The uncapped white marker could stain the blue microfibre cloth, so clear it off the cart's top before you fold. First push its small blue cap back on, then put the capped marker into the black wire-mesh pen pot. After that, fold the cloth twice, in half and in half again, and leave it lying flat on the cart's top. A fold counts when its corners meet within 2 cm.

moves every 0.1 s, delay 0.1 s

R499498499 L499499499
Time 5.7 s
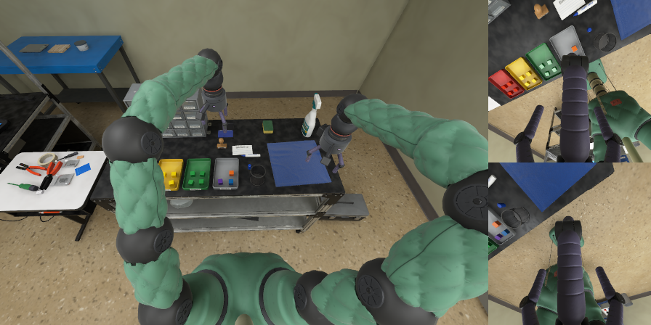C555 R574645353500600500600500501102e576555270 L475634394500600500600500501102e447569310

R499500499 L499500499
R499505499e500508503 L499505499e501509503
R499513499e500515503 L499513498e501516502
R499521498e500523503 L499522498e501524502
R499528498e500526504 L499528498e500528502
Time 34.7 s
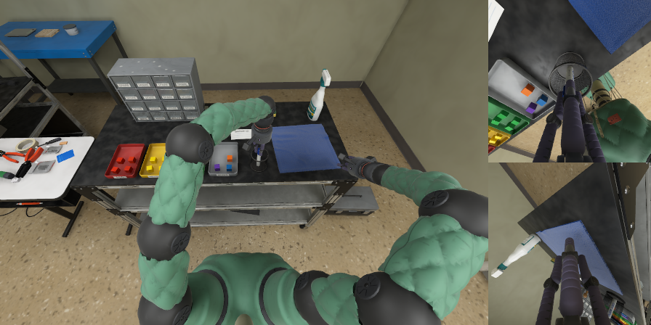C555 R618682377494570572505572431032e590580276 L518669385499600499597500475022e470580317

hold
hold
hold
hold
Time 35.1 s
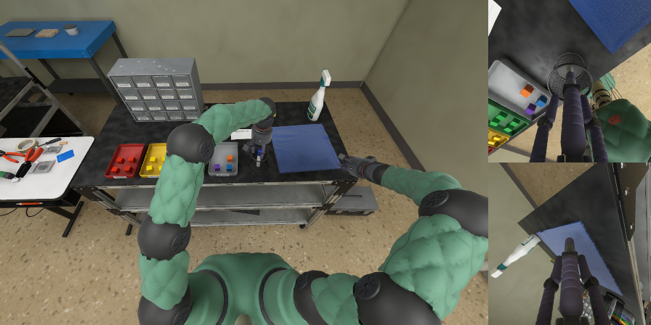C555 R618682377495570572505572431032e590580276 L518669384499600500597500475044e470580317

hold
L499485499
L498472498
L496460495502497499500
L491458489504494499500
L485462481507489497500
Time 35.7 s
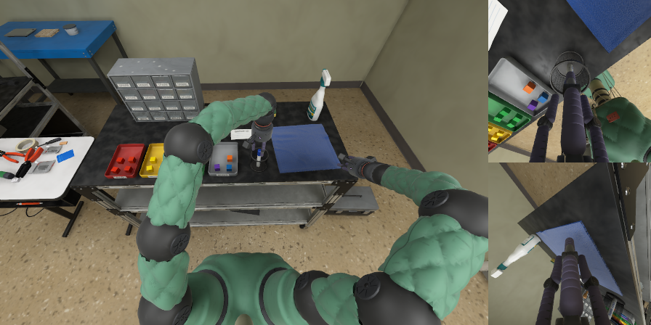C555 R617682377495570572505572431032e590580276 L518662384500600500597500476044e468575313

L480469475510484496496
L483480473511481496500
L491489475512480496489
R499498499 L501498480512479496500
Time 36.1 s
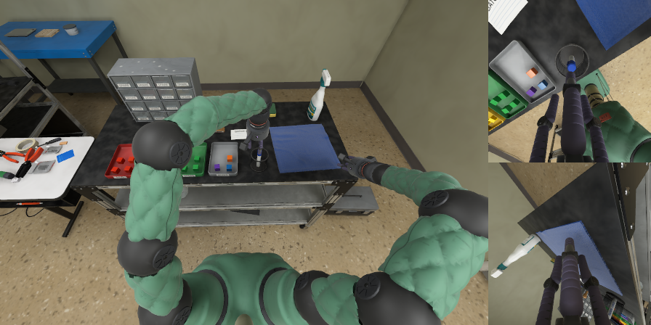C555 R618682377495570572505572431032e590580276 L513652377503599512600498493040e460564302

L510504484513479495500
L519513488513479495500
L527519491513479495500e517498497
L534525494513479495500e527505503
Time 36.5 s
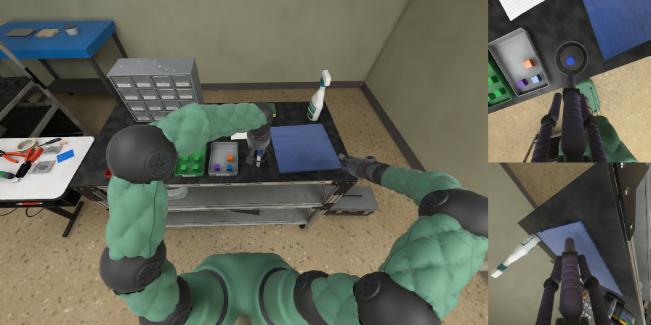C555 R618682377495570572505572431032e590580276 L516655372503596527598492516033e460561296

L540529497513480495500
L546534501512482495500
L551538503511484496500
L553541506509485496500
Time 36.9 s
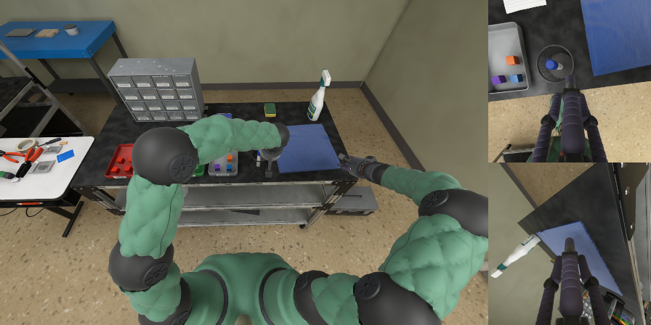C555 R617682377495570572505572431032e590580276 L529665372501592540592484536033e473566299

L553541507509486496500
L546536507508488497500
L536528505507490497500
L522516503
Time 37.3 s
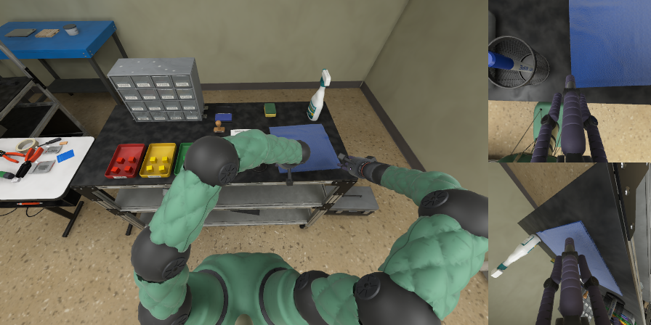C555 R617682377495570572505572431032e589580276 L547679374496587549585477548033e489577303

L510507501
L502501500
hold
hold
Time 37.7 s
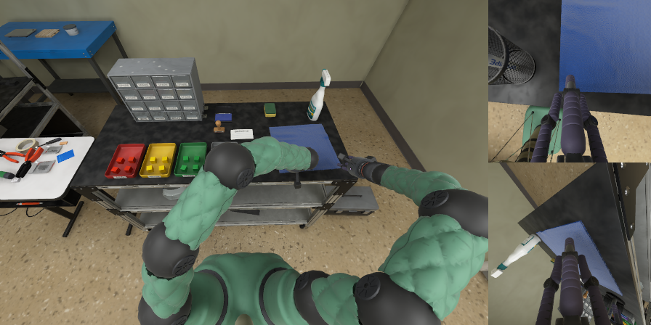C555 R617681377495570572505572431032e589580276 L550681375496586550583475550033e491580303

R499506502 L499507501
R499514506 L499515503
R499522508500499500500 L499524504
R499523510 L499526505
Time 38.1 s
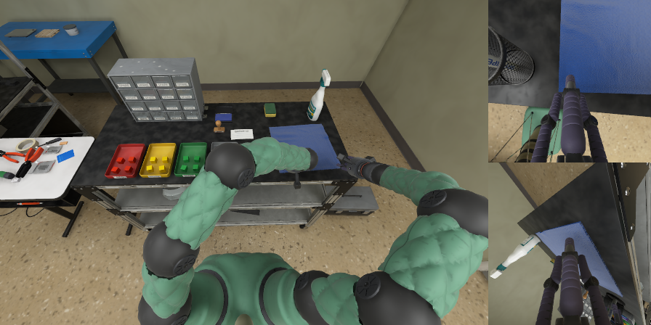C555 R617684378495570572505572431032e590583279 L550684375496586550583475550033e493582305

R499520506 L499522503500500500500
R499515504 L499516502
R499511501 L499512500
R499509500 L499509499
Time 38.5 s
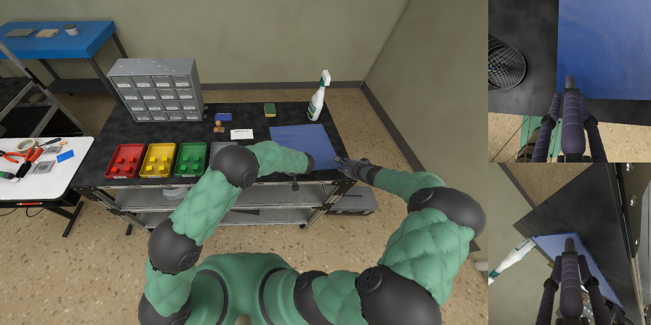C555 R617692381494570572506572431032e591588281 L550692377496587550583475550033e494586307

L499506499
hold
hold
R499501499500500500500
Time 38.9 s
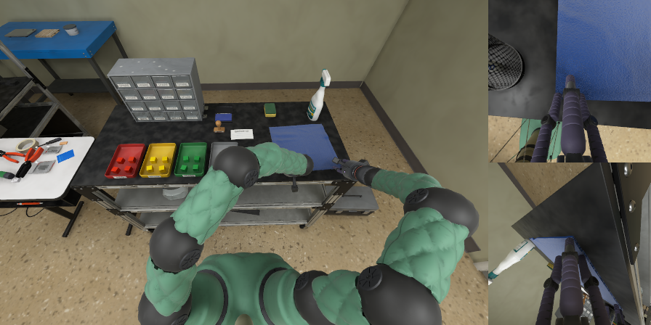C555 R617693381494569572506572431032e592589282 L550693377496586550583475550033e495587308

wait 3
L499502499
R498502499500500500494 L499502499500500500493
R497502499 L500502498
R496503498500500500488 L502503498500500500490
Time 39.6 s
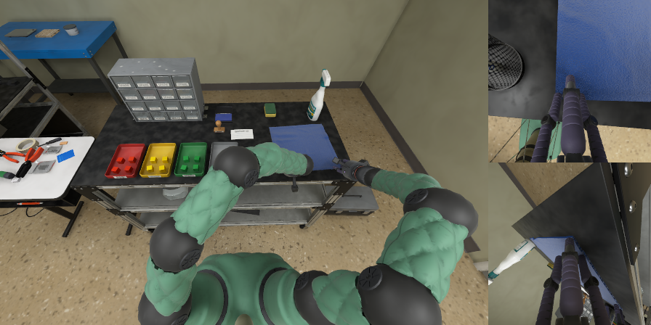C555 R618693381494569572506573431032e592589282 L550693377496586550583474550033e495587308

R495503497 L503503498499500500490
R494504497499500500484 L503503498499500500490
R495502497 L503503497500500501490
R495502498500500500494 L503502497500500501491
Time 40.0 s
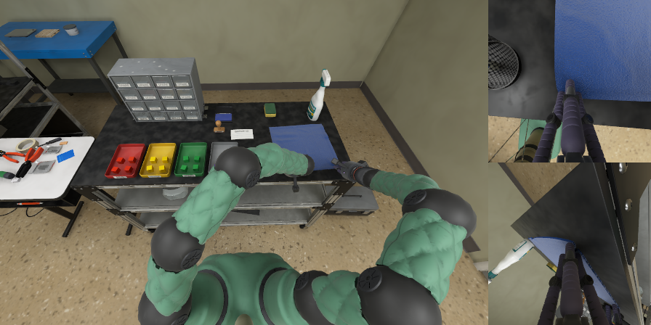C555 R616694381494569572506572431012e591590282 L552694377496587550583475550010e496588308

R495502497 L503502497
R495502498 L502502497
hold
hold
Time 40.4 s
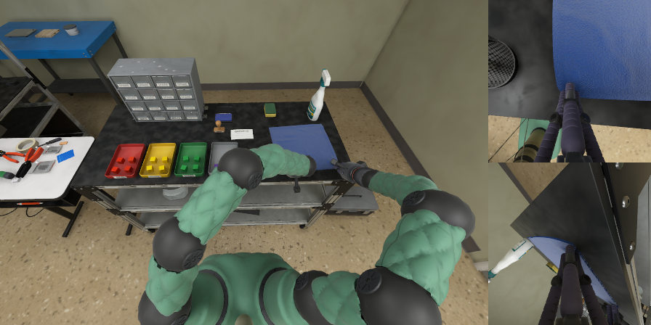C555 R615694380494569572506573432007e591590281 L553694376496586550583475550008e497589308

hold
R497501498499500500493 L499502498500500500495
hold
R497502498
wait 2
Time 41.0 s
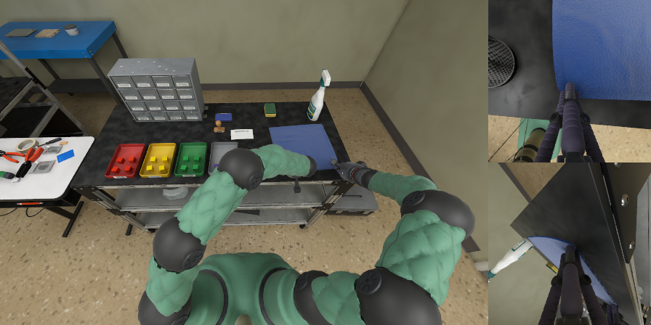C555 R615694380494569572506572431006e590590281 L553695376496586550583475550005e497589307

hold
hold
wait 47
R499491493498500500500 L500491493499501500500
R500480488496500499500 L501480488498501499500
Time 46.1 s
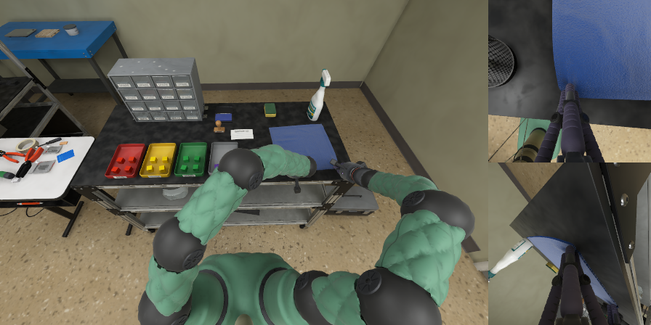C555 R615694380494569572506572431005e590590281 L553694376496586550583475550004e497588307

R501468483494500499500 L501468483497500499500
R502460480494500499500 L501461481497500499500
R502460477494500499500 L502460478497500499500
R503461474493500500500 L503461475497500499500
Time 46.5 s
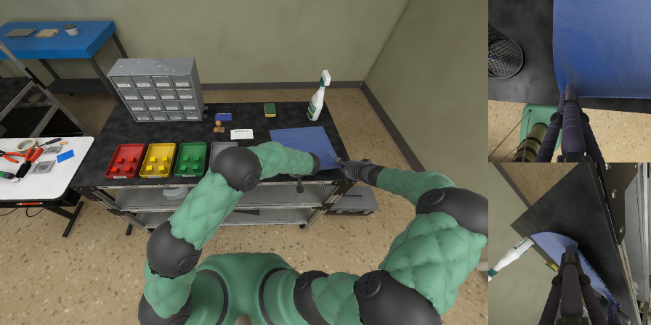C555 R616682373495574567506567426005e590578276 L554683369497588547583475550004e494581302

R504461469492500500500 L504460470497500498500
R505460464491500499500 L505460464496500498500
R505460461490500499500 L505459461496500498500
R505461465490500499500 L505461465495500498500
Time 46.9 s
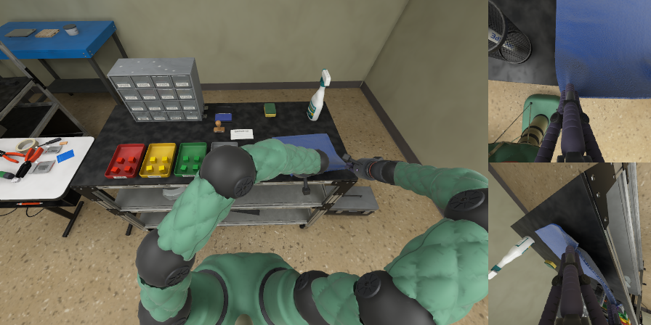C555 R617670362495580560507560420005e587566268 L555670358499590544582476551004e490572295

R502468488488500499500 L502468487494501498500
R499477515486500499500 L499477514494501498500
R497486538485500499500 L496486536494501497500
R496493550486500498500 L495493547494500497500
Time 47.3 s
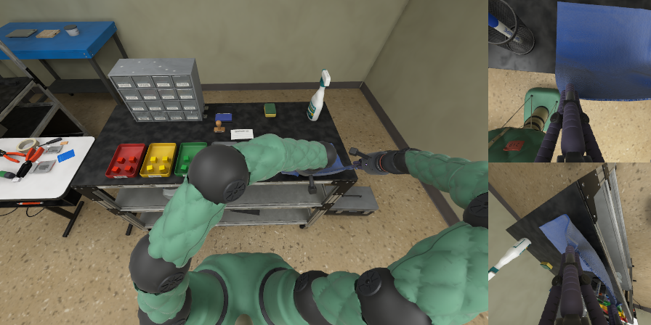C555 R617663367495588547507547412005e587562270 L556663362502593538582477552004e488569295

R496498552488501498500 L494499549495500497500
R495503551489501498500 L494503549495500497500
R494510550489501498500 L494511548496501498500
R494518550489500499500 L494518548496501498500
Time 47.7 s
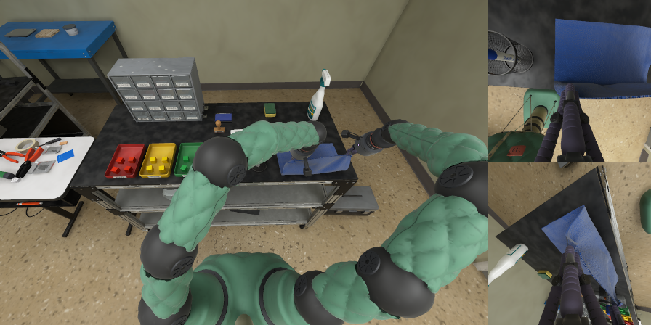C555 R616664382497593536507536407005e590569286 L555664376504594532582478554004e488576304

R494525548490500499500 L494526547496501498500
R495528544491500499500 L494529544496500498500
R495526538492500499500 L495527538497500498500
R495522530493500499500 L496522530498500498500
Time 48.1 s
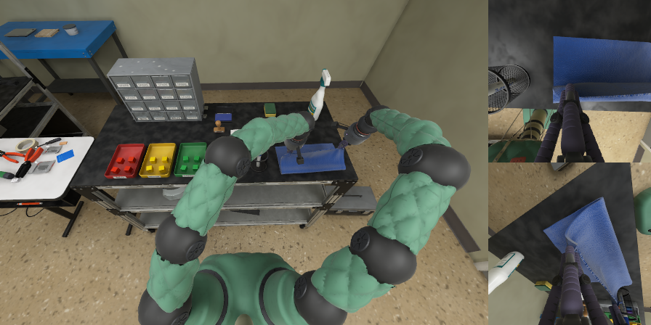C555 R615673396497597525508525403005e590582303 L553673391506596527582480554004e490588314

R496514519 L497513519
L497506509
R499500502
hold
